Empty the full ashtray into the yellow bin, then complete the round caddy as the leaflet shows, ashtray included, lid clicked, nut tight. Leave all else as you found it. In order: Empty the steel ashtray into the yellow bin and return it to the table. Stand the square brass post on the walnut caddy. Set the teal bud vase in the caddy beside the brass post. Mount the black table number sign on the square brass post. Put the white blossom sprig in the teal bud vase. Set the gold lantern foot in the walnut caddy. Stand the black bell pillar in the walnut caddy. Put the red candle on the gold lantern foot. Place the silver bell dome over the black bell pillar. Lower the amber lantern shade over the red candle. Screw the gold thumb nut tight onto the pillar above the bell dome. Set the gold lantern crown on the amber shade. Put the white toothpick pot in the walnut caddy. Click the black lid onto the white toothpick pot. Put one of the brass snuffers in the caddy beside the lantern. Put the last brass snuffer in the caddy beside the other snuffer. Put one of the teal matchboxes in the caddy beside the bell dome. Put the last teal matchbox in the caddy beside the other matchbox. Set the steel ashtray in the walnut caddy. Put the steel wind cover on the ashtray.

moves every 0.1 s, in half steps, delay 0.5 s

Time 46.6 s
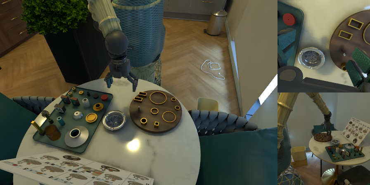C546 R476636392500600500597500477112e434508480

hold
R500498500
R500492500e500492500
R500482500e500482500
R500474500e500474500
R500470500e500468500
R500462500e500462500
R502454500e500458502
R502448500e499456506
R500450500e500456504
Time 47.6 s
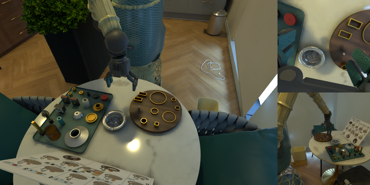C546 R476634392500600500597500477112e434505480

R500454500e498456502
R500458500e500458500
R500460500e500458500
R500458500e500458500
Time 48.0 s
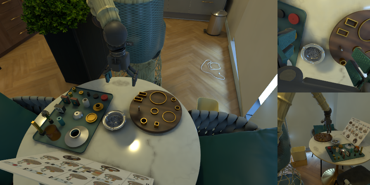C546 R476625392500600500597500477112e434496481

R500460500e500458498
R500458500e500458500
R502460500e500460500
R502458500e500460500
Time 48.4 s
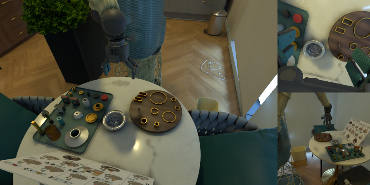C546 R476615392500600500597500477112e433487481

R500458500e500458500
R500460500e500458498
R500460500e500458500
R500460500e500460500
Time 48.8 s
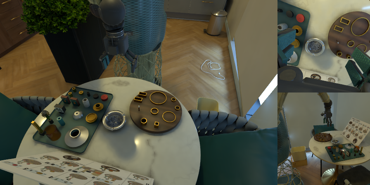C546 R476606392500600500597500477112e433478481

R500460502e500460500
R500458502e500458500
R500456500e500456500
R502454500e500456500
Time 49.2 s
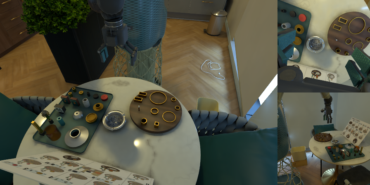C546 R476598392500600500597500477112e433471481

R502456500e500458500
R500458500e500458500
R500458500e500458500
R500460500e500458498
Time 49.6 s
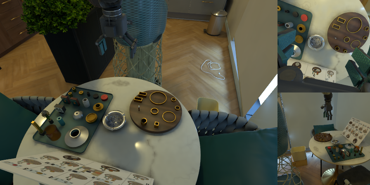C546 R476588392500600500597500477112e433459481

R500458500e500458500
R500458500e500458500
R500458500e500458500
R500458500e500458500
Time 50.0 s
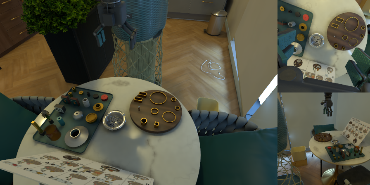C546 R476578392500600500597500477112e433450481

R500458500e500458500
R502464500e500460498
R502470500e503462494
R500478500e502472496
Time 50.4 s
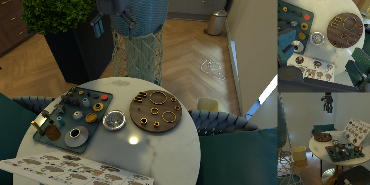C546 R476569392500600500597500477112e433441481

R500486500e500484498
hold
hold
hold
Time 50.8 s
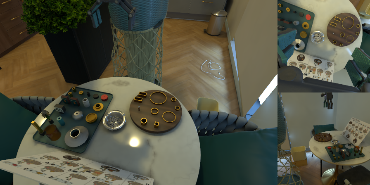C546 R476562392500600500597500477112e433434480

R500498500500500500460
R500498500500500500460
R500498500500500500460
R500500502500500500460
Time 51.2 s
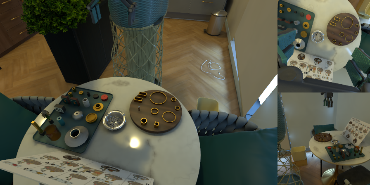C546 R476559392500600500597500477112e434430480

R500500502500500500460
R500498500500500500460
R500498500500500500473
hold
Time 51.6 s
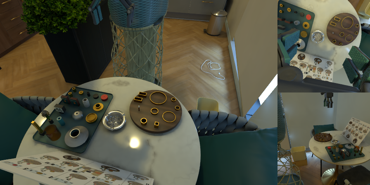C546 R476558392500600500597500477082e434430480

hold
hold
R502500500
R504502500
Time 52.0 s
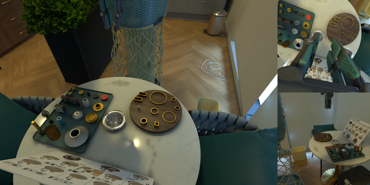C546 R476558392500600500597500477023e433430480

R506506499500500498500
R508510497498498496500
R510514497499498494500
R514518497499498492500
R518522496499496490500
R520526496499496488500
R523530494499498488500
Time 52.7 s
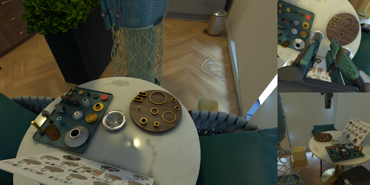C546 R477559392501600500597499477023e433431479

R527532494497498486500
R533532495497496484500
R535534495498496482500
R535536493496498480500
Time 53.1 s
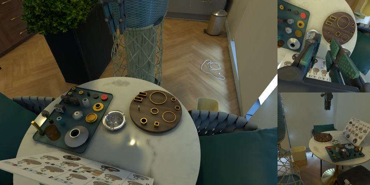C546 R480564391507600499598493480023e429433475

R535538493496498478500
R539538496496498478500
R539538496494500477500
R541538494494502475500
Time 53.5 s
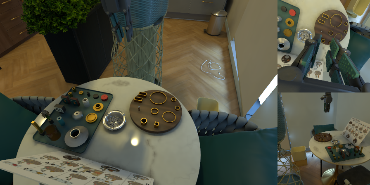C546 R487571390518598499597482482023e424439468

R541536494494502475500
R539536494494504475500
R539532494494506473500
R537532491492508473500
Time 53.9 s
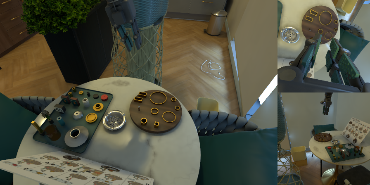C546 R493578389531595497594468484023e418445461

R535530491492508473500
R531530491492510473500
R527528488492512473500
R521526488492514475500
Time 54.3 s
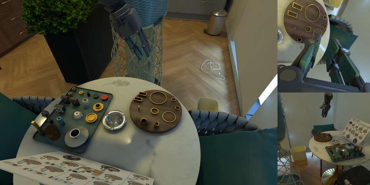C546 R503587387550586491585450484023e406459450

R519526488494516477500
R513526485494518477500
R507526485494520479500
R499528484494522479500e448592481
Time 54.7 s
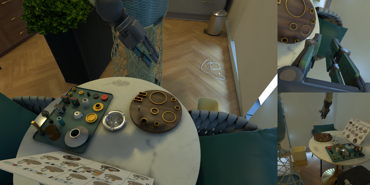C546 R510593385563576484574435482023e397470444

R495528484494524481500e445598485
R488530483494524483500
R481532484495526486500
R477532486495526487500e452592500
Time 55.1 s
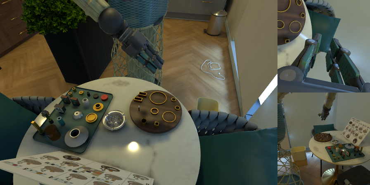C546 R514600382573562471558422477023e385491436

R471536487497526490500e451596504
R467538489499526490500e459594506
R463538489499528492500e461590510
R459542492498528496500e465586513
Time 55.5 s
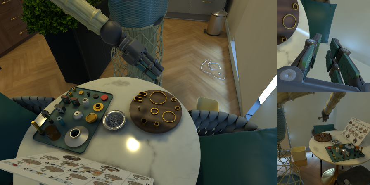C546 R513606378574551456543414471023e375510434

R456542494500528496500e464584517
R452544498500528498500
R452544502502526500500e470576521
R449542503502526500500e470578525
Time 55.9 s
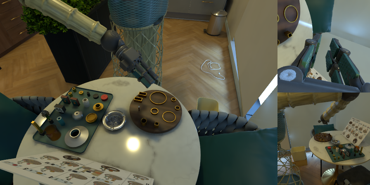C546 R506614375567545441530411466023e365530435

R449546505504524502500e474572526
R449546507504524502500e476566526
R451542510504522504500e478560526
R453542514504520504500e479554526
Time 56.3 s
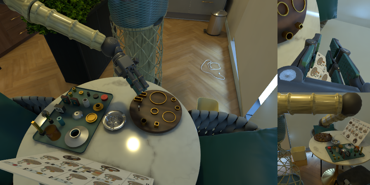C546 R496623374554544429520411460023e358546439

R454538516504520504500e481552526
R454538516506520505500e484546525
R458538518506518505500e486540523
R462532517503516506500e486538523
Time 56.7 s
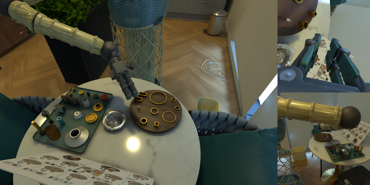C546 R485633376540547421514412454023e353561445

R464528517503514506500e486534523
R466526517506512505500e488528521
R472524516504512504500e490526517
R477520512504510504500e495522514
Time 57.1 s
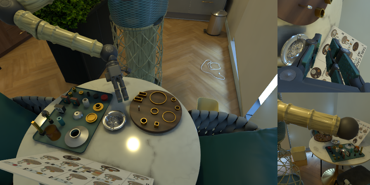C546 R476640379528551419510414450023e350568449

R481518510504508504500e495518512
R483512508502506502500e495512510
R489508509502504502500e495510508
R493506505
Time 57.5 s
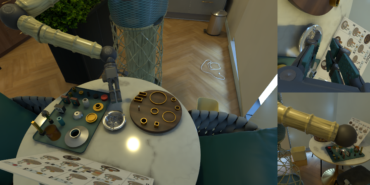C546 R467648383516555418508417445023e346577455

hold
hold
R502502500
R502512500
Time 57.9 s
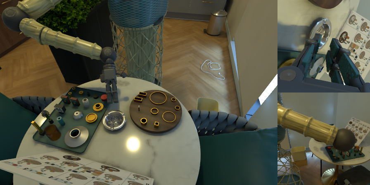C546 R463651385511557418507418443023e345580458

R502524498
R503536494
R505540490500502502500
R503534484
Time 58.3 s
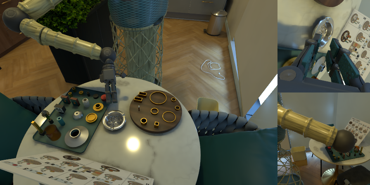C546 R462652386510557419507418443023e345581458

R504522478
R504516474e511508495
R504514474e511508495
R502512476e509506495
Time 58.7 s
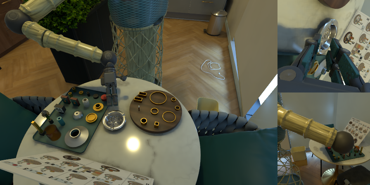C546 R463659384509557419507418443023e347584457

R502510480
R501506488
hold
hold
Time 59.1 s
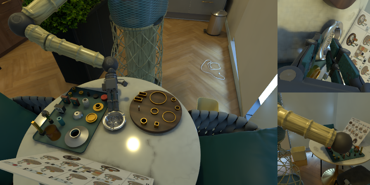C546 R463663380509557419507418443023e350586456

R500502498500500500486
hold
hold
hold
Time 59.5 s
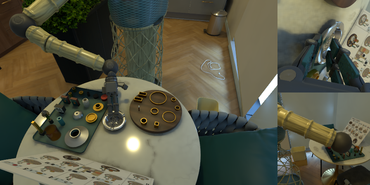C546 R464664376509557419507418443022e351587455

hold
hold
R502498500
R502484500
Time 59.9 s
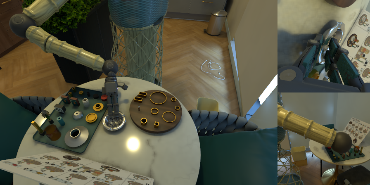C546 R464664376509557419507418443017e351587455

R500464500
R500442500
R500428502e486462497
R500420502e484456497
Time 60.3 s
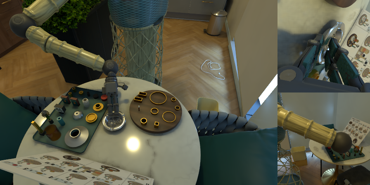C546 R464664376509557419507418443016e351587455

R503422510e486458497
R507440531e488472501
R509462551500500500500e489492507
R507480551
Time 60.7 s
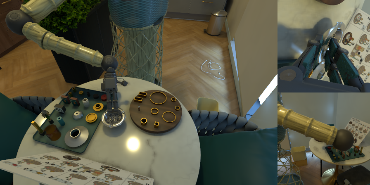C546 R464653376509558419507418443016e349580454

R504494539
R504500518
hold
hold
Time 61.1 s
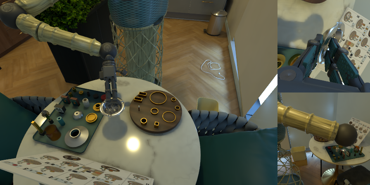C546 R465640383509558419507418443016e346574454

hold
hold
R500500500
B500500504
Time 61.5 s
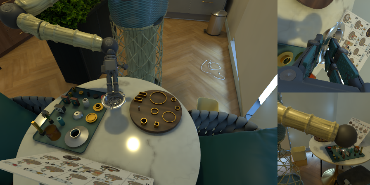C546 R465639388509558419507418443016e346575455

B500500511
B500500520
B500500528
B500500536
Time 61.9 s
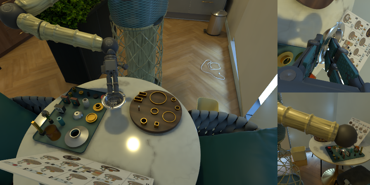C546 R465640388509558419507418443016e346575455

R504500500 B500500543
B500500551
B500500557
B500500562
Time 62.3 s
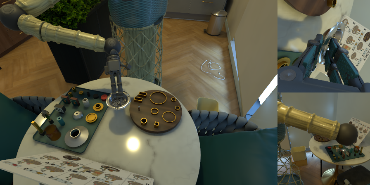C546 R474640387514558419510418443016e351575447

R502498500 B500500566
B500500573
B500500577
B500500579
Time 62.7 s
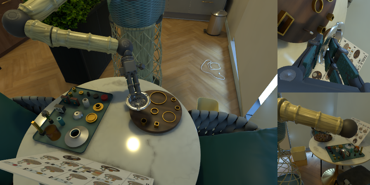C546 R499640386525558422518418445016e369575427

B500500581
B500500581
R502500502500498500500 B500500583
B500500583
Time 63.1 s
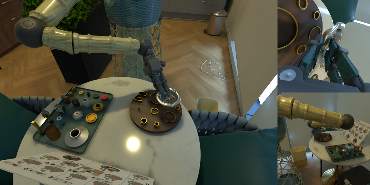C546 R529640390539558428528418450016e389575409

B500500582
B500500581
R500498500 B500500577
B500500573
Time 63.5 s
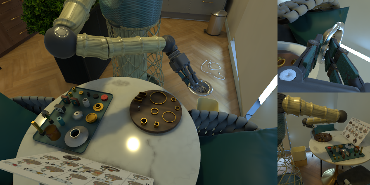C546 R567640404556558440540418458016e426575389

R498498500 B500500569
B500500564
B500500558
B500500552
